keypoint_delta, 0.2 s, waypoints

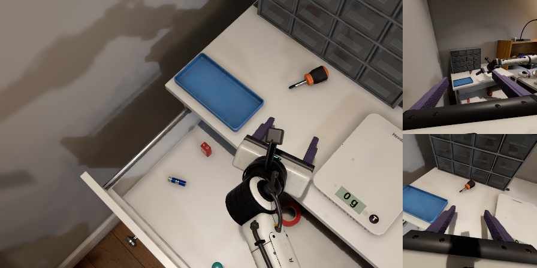R 129 746 297, 37 64 67, 88 0 -48, 84. L -370 489 145, 86 17 47, 49 -10 -87, 128. Camera 1019, -7 92 38, 100 7 0

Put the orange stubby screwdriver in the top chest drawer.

R526496545493496503497497509 L500500500500500500500500500
